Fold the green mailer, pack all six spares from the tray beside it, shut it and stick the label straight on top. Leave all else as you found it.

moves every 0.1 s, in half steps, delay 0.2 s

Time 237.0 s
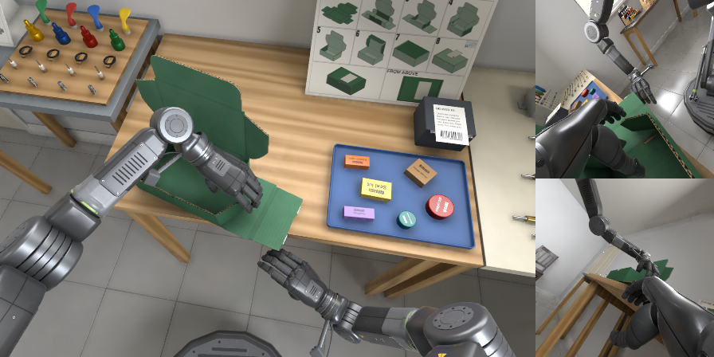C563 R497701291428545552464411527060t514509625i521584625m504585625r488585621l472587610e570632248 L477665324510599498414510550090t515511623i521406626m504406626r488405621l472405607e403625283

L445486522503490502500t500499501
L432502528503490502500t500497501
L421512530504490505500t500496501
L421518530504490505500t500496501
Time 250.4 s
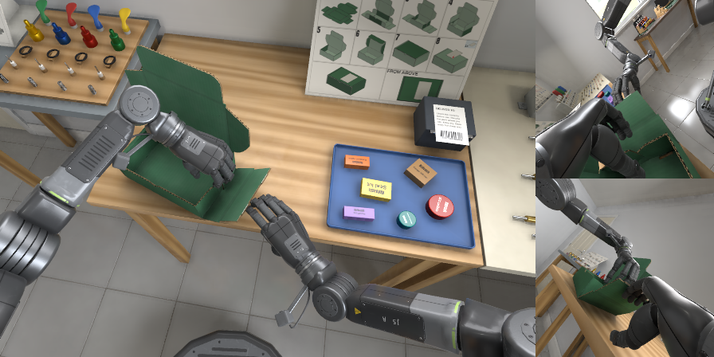C563 R492666310450559563464420547060t514509625i521585626m504584625r488585621l472587610e583611243 L470656328520598494413521544047t515508624i521447623m505444623r489446618l475445607e397623283

L442500524506498506500i500480499m500482499r500484500l501484497
L431500529506500506500m500491499r500491499l501493497
L424502532506500509500l500497499
L426502533506498509500
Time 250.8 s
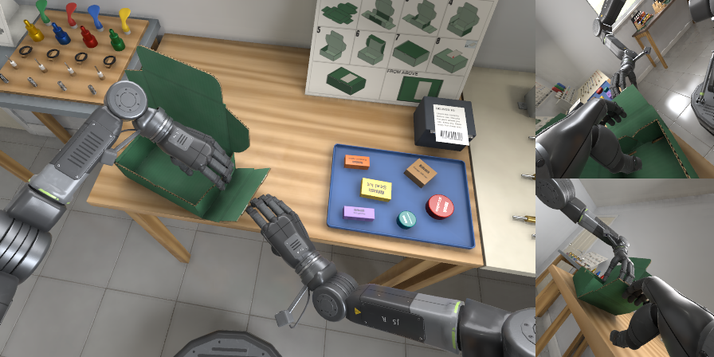C563 R492666310450559563464420547060t514509625i521585626m504584625r488585621l472587610e583611243 L459657333517599497412516544078t515500624i521407625m504407625r488409622l472407608e393622284

L431500529506498509500
L435500527506498509500
L437502524508500510500
L440512523506498509500
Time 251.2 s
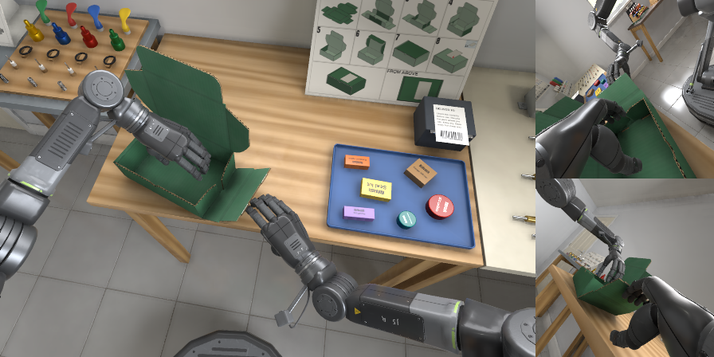C563 R492666310450559563464420547060t514509625i521585626m504584625r488585621l472587610e583611243 L446657340511599501410509543080t515501624i521406625m504406625r487406621l472405607e389618284

L437526524506498506500
L443544522505498503500
L452562519505498503500
L470568509505498503500
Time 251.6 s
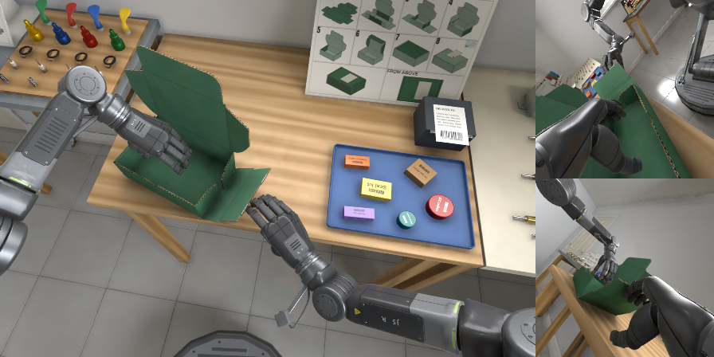C563 R492666310450559563464420547060t514509625i521585626m504584625r488585621l472587610e583611243 L434662346507600505410504543080t515501624i521406625m504406625r487406621l472405607e388617284

L487564501
L498550499
L502538497
L502524497500500500500
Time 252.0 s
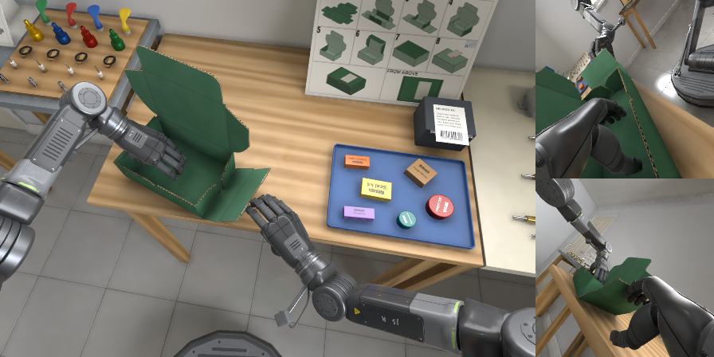C563 R492666310450559563464420547060t514509625i521585626m504584625r488585621l472587610e583611243 L430675347505600507409502542080t515501624i521406625m504406625r487406621l472405607e390620284

hold
hold
Lt500498501
L497512498
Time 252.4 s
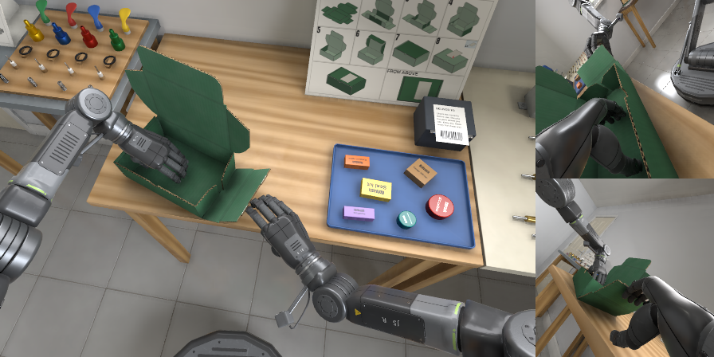C563 R492666310450559563464419547060t514509625i521585626m504584625r488585621l472587610e582611243 L431677347505600507409501542081t515502624i521406625m504406625r487406621l472405607e392620284

Lt500497501i500499500
hold
Rt501502500i500498500m500497500r500498500l500499500
R491498503t501504500m500499500l500497500
R484498506502500501500t501514499i500493500m500496500r500498500 Lt500497500
R474498511t501523497i500488499m500494499
R468496517503500502500t500497500i500501500m500499500
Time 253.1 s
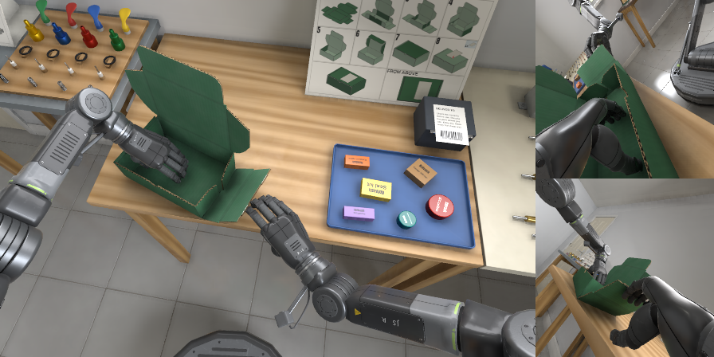C563 R491666310449559563464419547056t515512625i521583626m504583625r488583621l472585610e582612244 L431677347505600508409501542081t515502624i521406625m504406625r487406621l472405607e392620284

R463492521i500505500m500503500
R463492524503500502500 Lt500496501
R467488526m500503500
R468486527501498498500e479494529
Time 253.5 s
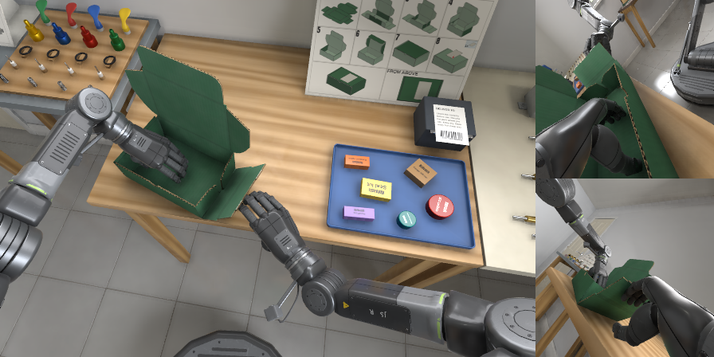C563 R485665314449557564465418546051t515514624i521581625m504581625r488583621l472584610e578615249 L430677347505600508409501542081t515501624i521406625m504406625r487406621l472405607e392620284

R469480530499496497500
R471480531498496499500
R471480531497496498500m500499500
R469486530497494498500
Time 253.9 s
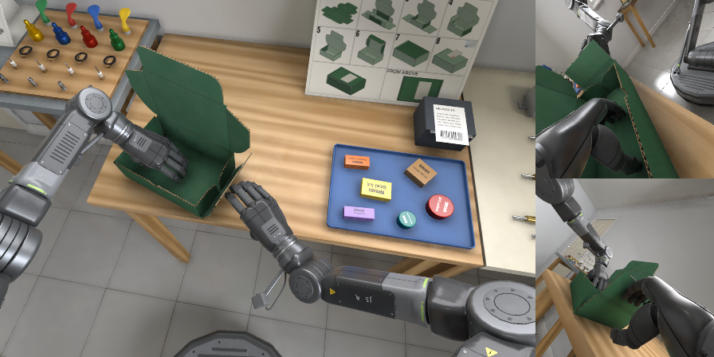C563 R480663318448557564464418545055t515512624i521581625m504583625r488583621l472584610e575614253 L430677347504600508409501542081t515501624i521406625m504406625r487406621l472405607e392620284

R465488528498492496500i500502500
R467494526496492495500 Lt500496500
R468494524496494495500i500503500e475488527
R471496522497496498500
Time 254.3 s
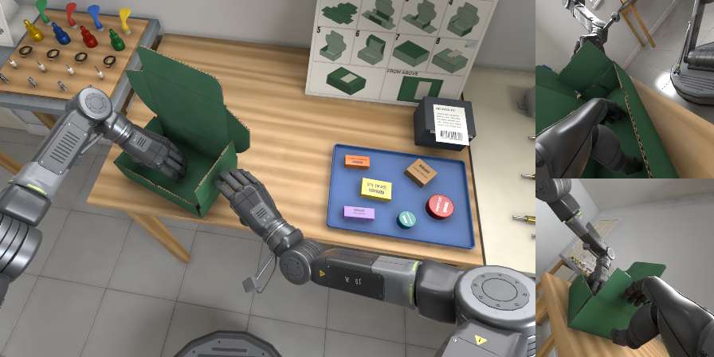C563 R473660325446559560461419545054t515512624i521580625m504582625r488583621l472584610e570612259 L430677347504600508409501542081t515501624i521405625m504406625r487406621l472405607e392620284

R476496518497496498500 Lt500495501i500500501
R481496514i501505501
Ri501506501 Li500500501
hold
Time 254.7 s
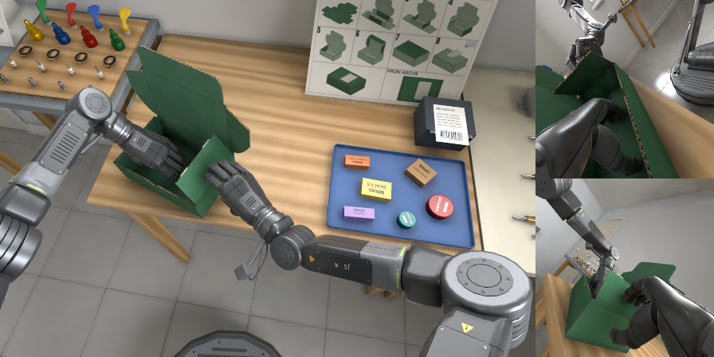C563 R468659329445562556458421545054t515512624i521579625m504582625r488583621l472584610e566611263 L430677347505600508409501542080t515501624i521405626m504406625r487406621l472405607e391621284

R497502501
Li500498499m500501500
Lt500491501i500501500m500502500
Lt500486501i500504500m500504500
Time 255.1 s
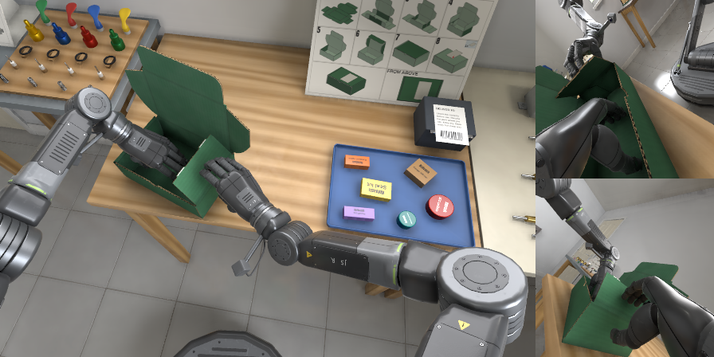C563 R468659330445562556458421545056t515512624i521583626m504582625r488583621l472584610e566611263 L430676347505600508409501542080t515501625i521406626m504406625r487406621l472405607e391621284

Re502508494 Lt500487501
Re508528484 Lt500489500i500503500m500501500
Ri500501499e512544474 Lt500492500m500499500
Re512552470 Lt500495500i500502500m500498500
